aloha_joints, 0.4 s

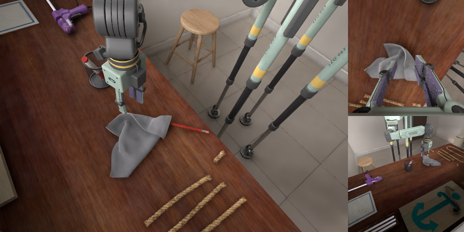R joints -14 95 -80 85 -86 100 126, 536 475 855, 0 0 -100, -43 -91 0, 42. Torso joints 577. Camera 409 791 1312, 0 -54 -84, -98 -16 10
[-0.247, 1.662, -1.397, 1.491, -1.494, 1.752, 2.192, 0.35, 0.577]

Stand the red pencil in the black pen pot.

[-0.235, 1.631, -1.425, 1.536, -1.518, 1.721, 2.219, 0.38, 0.577]
